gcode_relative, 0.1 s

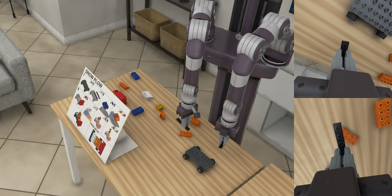R 367 -79 93, 0 0 -100, -92 40 0, 9. L 369 126 91, 0 0 -100, 0 -100 0, 9. Base. Camera 1395 359 1159, -65 -42 -63, -56 83 1

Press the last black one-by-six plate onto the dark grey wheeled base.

T1 G91 G1 X-0.3 Y0.4 Z0.2 A0.0 B0.0 C0.0 S0.3
T2 G91 G1 X-0.4 Y0.4 Z0.1 A0.0 B0.0 C0.0 S0.0
M100 (base) -11.3 5.6 1.5
